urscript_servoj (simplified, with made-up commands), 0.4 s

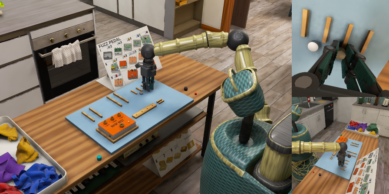R joints 138 27 48 93 -48 -76 43, 763 -117 42, 0 0 -100, 4 -100 0, 18. Torso joints 281. Base. Camera -418 999 1080, 60 -56 -57, -68 -73 0
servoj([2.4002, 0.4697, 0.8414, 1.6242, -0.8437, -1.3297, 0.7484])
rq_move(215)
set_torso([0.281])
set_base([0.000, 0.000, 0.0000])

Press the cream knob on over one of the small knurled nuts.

servoj([2.4242, 0.4233, 0.8763, 1.5972, -0.8011, -1.3661, 0.7743])
rq_move(255)
set_base([0.000, 0.000, -0.0004])
